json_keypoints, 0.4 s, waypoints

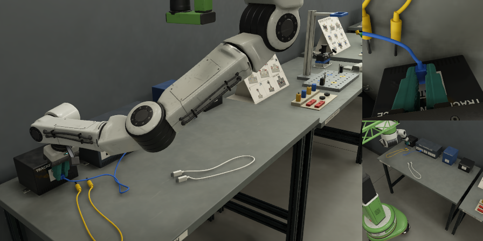R 882 311 54, 35 0 -94, 0 100 0, 15. Base. Camera -76 805 629, 61 -70 -38, -76 -64 -5
{"arm": {"points": [839.3, 310.8, 166.7, 881.6, 293.5, 54.3, 881.8, 328.4, 54.5]}, "base": [0.0, 0.0, 0.000]}

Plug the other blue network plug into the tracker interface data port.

{"arm": {"points": [838.6, 311.6, 167.0, 879.7, 287.7, 54.3, 879.9, 334.6, 54.2]}, "base": [-0.2, 0.0, 0.000]}
